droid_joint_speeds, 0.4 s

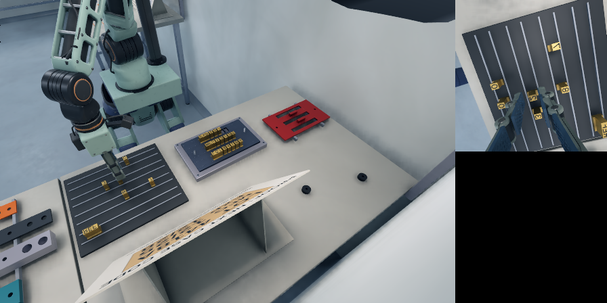R joints -12 25 -46 117 24 48 42, 404 -187 58, 0 0 -100, 100 0 0, 28. Torso joints 313. Base. Camera 920 -140 618, -54 36 -76, 54 84 1

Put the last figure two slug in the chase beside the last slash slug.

[0.09, 0.10, 0.08, 0.02, 0.10, -0.10, -0.09, 0.80, 0.000, 0.000, 0.000, 0.000]
